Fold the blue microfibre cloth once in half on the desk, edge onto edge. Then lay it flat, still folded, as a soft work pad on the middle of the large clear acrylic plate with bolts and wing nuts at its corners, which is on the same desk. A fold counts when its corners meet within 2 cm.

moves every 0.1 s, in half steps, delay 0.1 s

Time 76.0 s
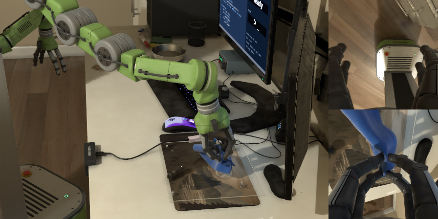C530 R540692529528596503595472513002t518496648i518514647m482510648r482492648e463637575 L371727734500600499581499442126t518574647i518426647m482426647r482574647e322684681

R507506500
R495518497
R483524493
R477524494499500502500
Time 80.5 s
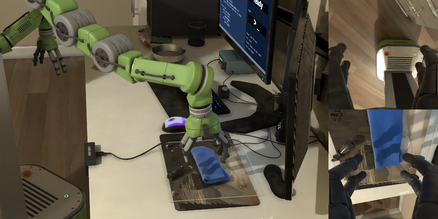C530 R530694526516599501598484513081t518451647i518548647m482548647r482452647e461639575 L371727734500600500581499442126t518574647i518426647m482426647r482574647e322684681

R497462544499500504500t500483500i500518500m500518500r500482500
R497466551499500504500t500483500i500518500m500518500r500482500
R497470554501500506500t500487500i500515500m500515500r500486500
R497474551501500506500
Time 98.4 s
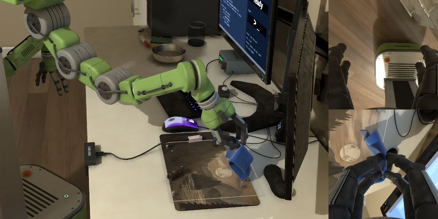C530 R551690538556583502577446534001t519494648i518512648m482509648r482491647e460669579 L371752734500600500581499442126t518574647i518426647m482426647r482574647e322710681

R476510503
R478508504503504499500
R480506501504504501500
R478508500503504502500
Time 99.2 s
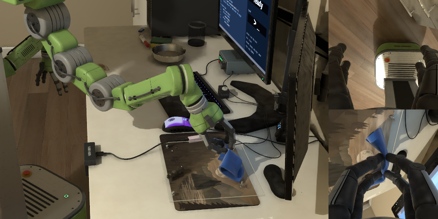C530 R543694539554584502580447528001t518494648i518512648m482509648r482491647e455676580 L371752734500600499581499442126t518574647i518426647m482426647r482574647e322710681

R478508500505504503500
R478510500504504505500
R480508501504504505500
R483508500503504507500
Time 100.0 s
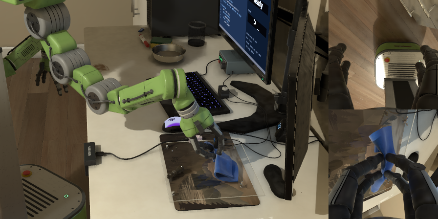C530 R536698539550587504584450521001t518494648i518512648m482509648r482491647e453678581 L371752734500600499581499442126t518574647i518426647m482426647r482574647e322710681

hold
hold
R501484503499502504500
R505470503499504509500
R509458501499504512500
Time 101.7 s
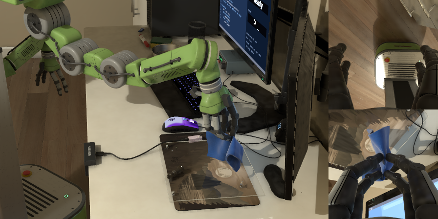C530 R543683537532595498557482580001t519494648i518511648m482508648r482491647e466653579 L371752734500600499581499442126t518574647i518426647m482426647r482574647e322710681

R497498501476424500500
R497498501476424500500
R498496499474424499500
R498496499474424499500
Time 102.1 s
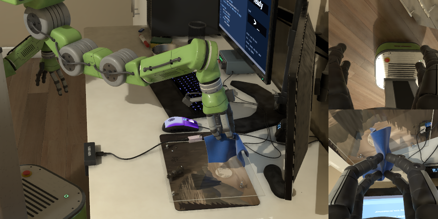C530 R543683537532595499507498600001t519494648i518511648m482508648r482491647e466652579 L371752734500600499581499442126t518574647i518426647m482426647r482574647e322710681

R497496501476424500500
R496498502474424502500
R497498501474426499500
R497500501476424500500
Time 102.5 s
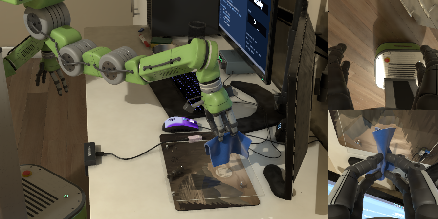C530 R543682537532595500455516588001t519494648i518511648m482508648r482491647e465650579 L371752734500600499581499442126t518574647i518426647m482426647r482574647e322710681

R497498501476424500500
R497498501476424500500
R497498501474424499500
R497498501474424499500
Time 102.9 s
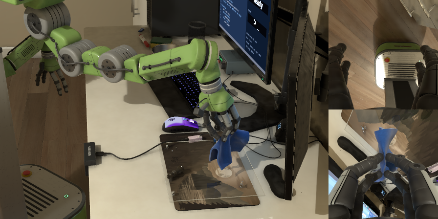C530 R544682537532595501417528548001t519494648i518511648m482508648r482491647e465649580 L371752734500600499581499442126t518574647i518426647m482426647r482574647e322710681

R497496501474424499500
R497498501476424500500
R498500499477430499500
R507502497485454494500
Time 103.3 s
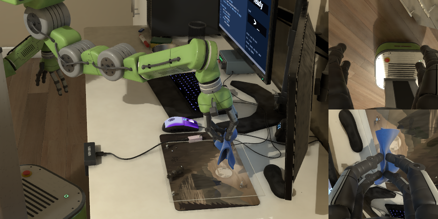C530 R544682537532595501405532494001t519494648i518511648m482507647r482491647e464648580 L371752734500600499581499442126t518574647i518426647m482426647r482574647e322710681

R515502496495480487500
R519500496501496484500
R518500495502500482500
R519498493502500482500
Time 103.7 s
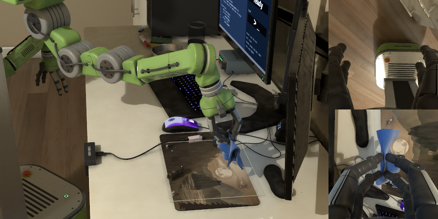C530 R548683536541591502410541485001t519494648i518511648m482507647r482491647e463651579 L371752734500600499581499442126t518574647i518426647m482426647r482574647e322710681

R519500493502500482500
R522500493502500482500e498524492
R519500493502500482500e500536490
R511500498 Le500498500
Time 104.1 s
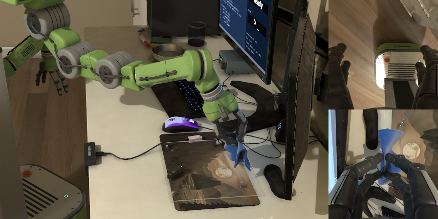C530 R553683535551586504415551486001t519494648i518511648m482507647r482490647e463656577 L371752734500600499581499442126t518574647i518426647m482426647r482574647e322711681

R503496499
R499496502499498497500
hold
hold
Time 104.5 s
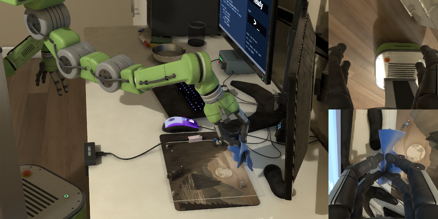C530 R554683535553585504417553486001t519494648i518511648m482507647r482490647e463657577 L371752734500600499581499442126t518574647i518426647m482426647r482574647e322710681

hold
hold
hold
hold
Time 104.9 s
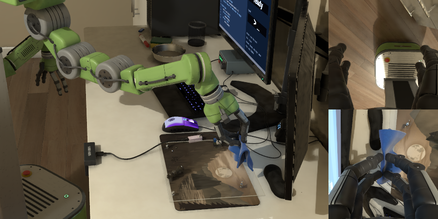C530 R554683535553585504417553486001t519494648i518511648m482507647r482490647e463657577 L371752734500600499581499442126t518574647i518426647m482426647r482574647e322710681

hold
hold
hold
hold
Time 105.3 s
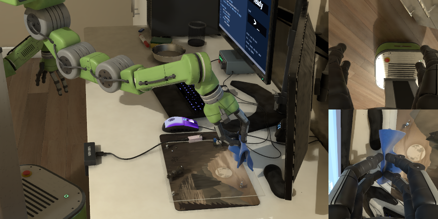C530 R554683535553585504417553486001t519494648i518511648m482507647r482490647e463657577 L371752734500600499581499442126t518574647i518426647m482426647r482574647e322710681

hold
hold
hold
hold
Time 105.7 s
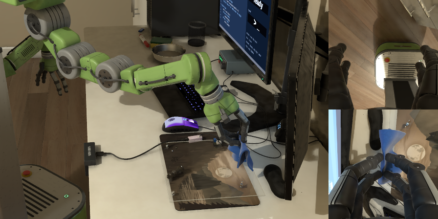C530 R554683535553585504417553486001t519494648i518511648m482507647r482490647e463657577 L371752734500600499581499442126t518574647i518426647m482426647r482574647e322710681

hold
hold
hold
hold
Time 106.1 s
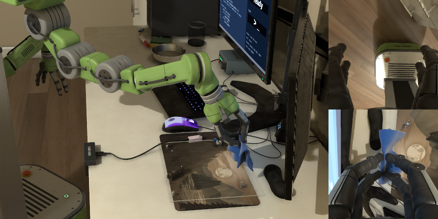C530 R554683535553585504417553486001t519494648i518511648m482507647r482490647e463657577 L371752734500600499581499442126t518574647i518426647m482426647r482574647e322710681

hold
hold
R497508501503500499500e503518495
R497520501504500501500e504532493 Le500500500
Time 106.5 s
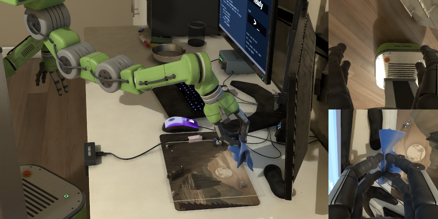C530 R554684535553585505417553486001t519494648i518511648m482507647r482490647e463658577 L371752734500600499581499442126t518574647i518426647m482426647r482574647e322710681

R496528499
R493522500
R488524499e493534500
R486516500499500497500 Le500500500
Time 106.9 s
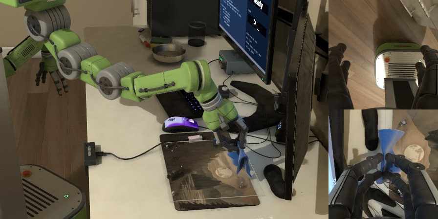C530 R553689535553585506416553487001t519494648i518511648m482507647r482490647e463664577 L371752734500600500581499442126t518574647i518426647m482426647r482574647e322710681

R484516499e491536499
R481514499501500496500
R479520498
R481510499
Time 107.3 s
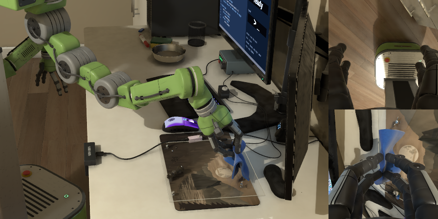C530 R549693534555583506418555487001t519494648i518511648m482507647r482490647e460671577 L371752734500600500581500442126t518574647i518426647m482426647r482574647e322711681

R481510499501500498500e489526498
R481508499 Le498492499
R486504500
R493496500
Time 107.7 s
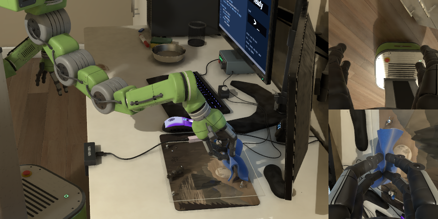C530 R546694534555583506418556487001t519494648i518511648m482507647r482490647e458674577 L371752734500600500581500442126t518574647i518426647m482426647r482574647e322710681

hold
hold
hold
hold
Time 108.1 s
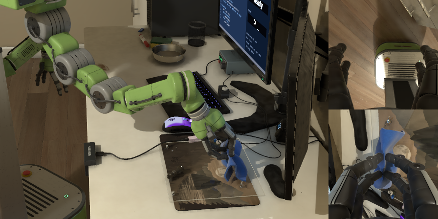C530 R546695534555583506418556487001t519494648i518511648m482507647r482490647e458675577 L371752734500600499581499442126t518574647i518426647m482426647r482574647e322710681

hold
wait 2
R492502497e499512497
R486504495
R483506496
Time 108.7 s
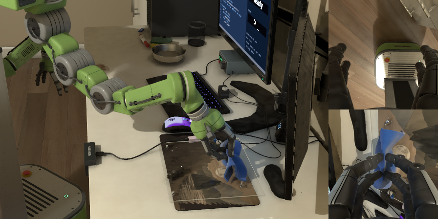C530 R545696534555583506418556487001t519494648i518511648m482507647r482490647e457677576 L371753734500600499581499442126t518574647i518426647m482426647r482574647e322711681

R483502496
R482508498
R482508498
R482508498
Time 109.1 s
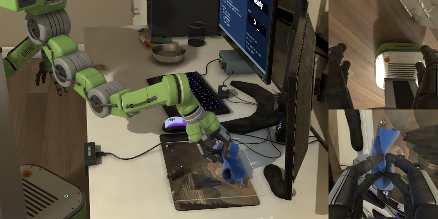C530 R542697533555583506418556487001t519494648i518511648m482507647r482490647e455679577 L371752734500600499581499442126t518574647i518426647m482426647r482574647e322711681

R481506497
R482504498
R483504500
R487502501
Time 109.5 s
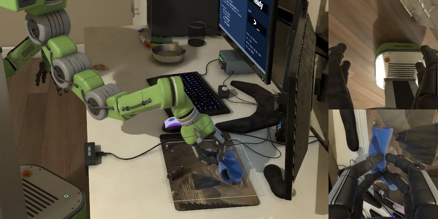C530 R538699532555583506418556487001t519494648i518511648m482507647r482490647e453681577 L371752734500600499581499442126t518574647i518426647m482426647r482574647e322711681

hold
hold
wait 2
R493502500498500506500
R488506499498500511500
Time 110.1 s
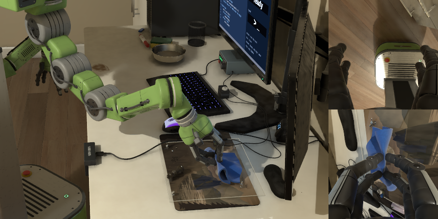C530 R538699532555583506418555487001t519494648i518511648m482507647r482490647e453681577 L371752734500600499581499442126t518574647i518426647m482426647r482574647e322711681

R486508500498500513500
R487510498500500514500
R487508498500500517500
R487508498500500517500
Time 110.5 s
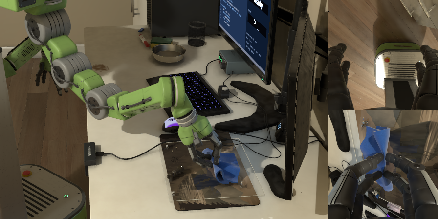C530 R535702532546588506413547487001t519494648i518511648m482507647r482490647e455679576 L371752734500600499581499442126t518574647i518426647m482426647r482574647e322711681

R487508498499500519500
R487510498499500519500
R488510499500500517500
R490510500500500517500
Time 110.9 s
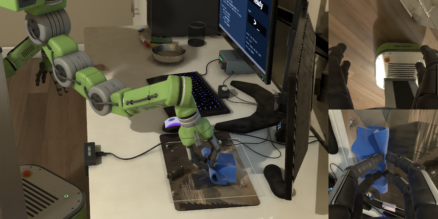C530 R532704532535594506407535487001t519494648i518511648m482507647r482490647e457675576 L371752734500600499581499442126t518574647i518426647m482426647r482574647e322711681

R494508501499500516500
R494506501497500515500
R494502501
hold
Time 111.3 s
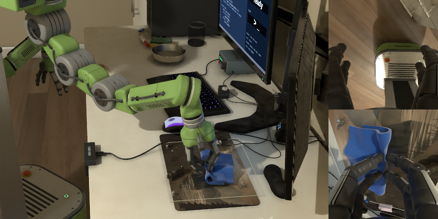C530 R531706531524597505404525487001t519494648i518511648m482507647r482491647e460671576 L371752734500600499581499442126t518574647i518426647m482426647r482574647e322711681

hold
hold
R500498500t499510495i500484493r500513494
R500496500t499503497i500491495m500493496r500506496
R498492499t499490499i500505498m500508499r500493499
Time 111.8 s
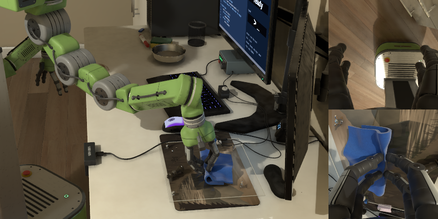C530 R531706532524597505404525487001t519494648i518511648m482507647r482491647e460671576 L371752734500600499581499442126t518574647i518426647m482426647r482574647e322711681

R496488499t499481499i500515498m500518499r500484499
R497486501t500481500i500517500m500519500r500483501
R496484502t500488500i500512500r500488500
R498480503t500496500m500506500r500495500
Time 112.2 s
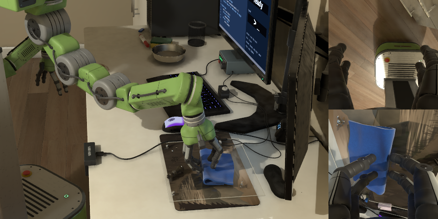C530 R531704531524597504404525487033t518475647i518524647m482523646r482476647e460670576 L371752734500600499581499442126t518574647i518426647m482426647r482574647e322711681

R499478502i500501500
R500484500
hold
R497498501
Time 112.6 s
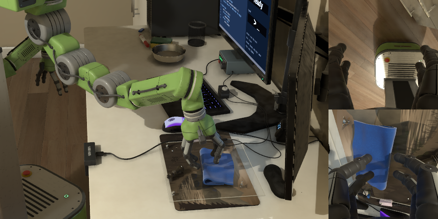C530 R531701532524597504404525487037t518473647i518526646m482527646r482473646e460669576 L371752734500600499581499442126t518574647i518426647m482426647r482574647e322711681

hold
R497496501t500497500i500503500m500503500r500497500
R500484500t500492500i500509500m500508500r500491500
R505470496501500503500t500487500i500514500m500514500r500486500
R510460492t500484500i500517500m500517500r500483500
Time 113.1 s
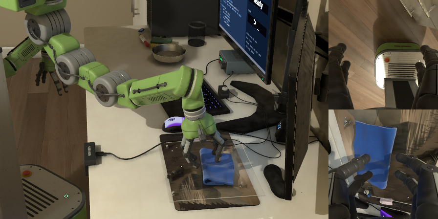C530 R531698531523597505404524487052t518465647i518534647m482534647r482466647e461666575 L371752734500600499581499442126t518574647i518426647m482426647r482574647e322711681

R515458486501500503500t500483500i500518500m500518500r500482500
R519460479499500502500t500486500i500515500m500515500r500485500
R521462476499500502500
R522470479499500502500
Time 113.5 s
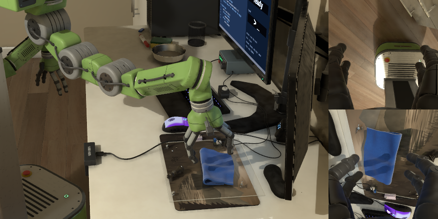C530 R535691527521598505403522487089t518447647i518552647m482553647r482447647e465654572 L371752734500600499581499442126t518574647i518426647m482426647r482574647e322711681

R520476482
R510486490
hold
hold
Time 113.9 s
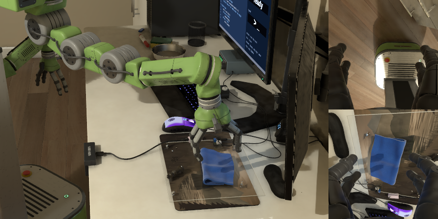C530 R538688525521598505403521487091t518446647i518554647m482554647r482446647e467645571 L371752734500600499581499442126t518574647i518426647m482426647r482574647e322711681

hold
R498504511498502503500t500496500i500504500m500504500r500496500
R498508521498502506500t500490500i500510500m500510500r500490500
R500514532499502509500t500487500i500515500m500515500r500485500
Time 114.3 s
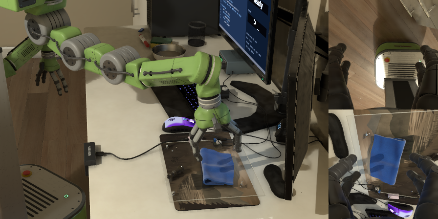C530 R538689526519598504403519487100t518442647i518558647m482558647r482442647e468647572 L371752734500600500581499442126t518574647i518426647m482426647r482574647e322711681

R500514532500502510500t500485500i500516500m500516500r500484500
R501518534499504512500t500489500
R503516536498504513500
R500520539498504513500t500498500i500501500
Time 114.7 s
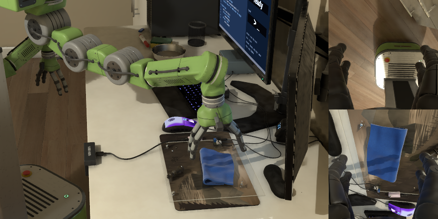C530 R539692533511599503401511490126t518426647i518574647m482574647r482426647e470649576 L371752734500600500581499442126t518574647i518426647m482426647r482574647e322711681

R498524539499504512500
R498528535499504509500
R500530529499504509500
R501532520500502507500
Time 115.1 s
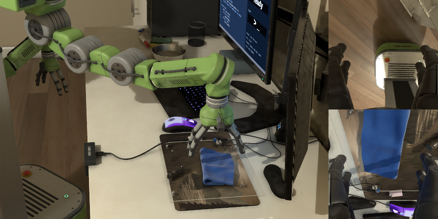C530 R539698540504600501400504493126t518425647i518574647m482574647r482426647e472652580 L371752734500600499581499442126t518574647i518426647m482426647r482574647e322711681

R500532514501502506500
R498528511499502504500
R497522508
R497512505
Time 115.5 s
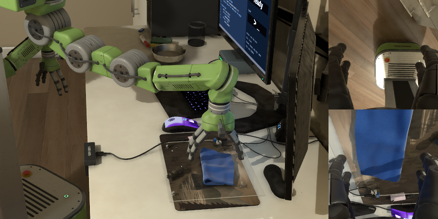C530 R539705542500600501400500494126t518426647i518574647m482574647r482426647e473654582 L371752734500600499581499442126t518574647i518426647m482426647r482574647e322711681

hold
R497498501
hold
R497500501
R496506499
R496514499
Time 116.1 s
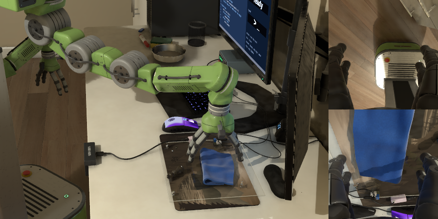C530 R539706543500600501400500494126t518426647i518574647m482574647r482426647e473655582 L371752734500600499581499442126t518574647i518426647m482426647r482574647e322711681

R494514501
R494510501
hold
hold
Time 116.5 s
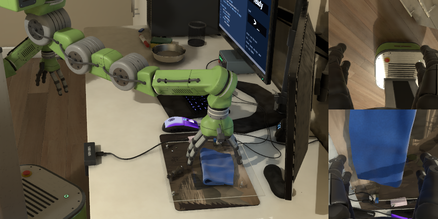C530 R539708543500600501400500494126t518426647i518574647m482574647r482426647e472657582 L371752734500600499581499442126t518574647i518426647m482426647r482574647e322711681

hold
R496498499t500506500i500494500m500494500r500506500
R494496498t500512500i500489500m500489500r500511500
R491496499i500489499m500489499r500511499
R490496500t500502500i500499500m500499500r500501500
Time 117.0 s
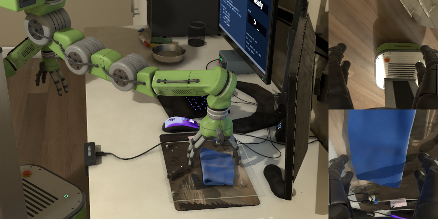C530 R538708542500600501400500494115t518435647i518565647m482565647r482435647e472658582 L371752734500600499581499442126t518574647i518426647m482426647r482574647e322711681

R488498499t500502501i500494502m500494502r500506502
R488498499t500504501i500492502m500492502r500508502
R488498499
R490498500t500504500i500494500m500494500r500506500
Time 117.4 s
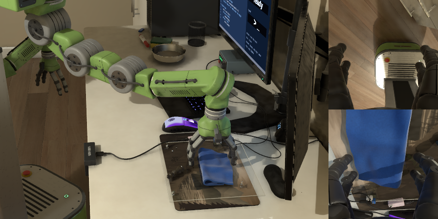C530 R536708542500600501400501494103t518439648i518558648m482558649r482442648e471660582 L371752734500600499581499442126t518574647i518426647m482426647r482574647e322711681

Rt500504500i500496500m500495500r500504500
Rt500504500i500496500m500496500r500504500
Rt500504500i500496500m500496500r500504500
Rt500502499i500497499m500498499r500502499
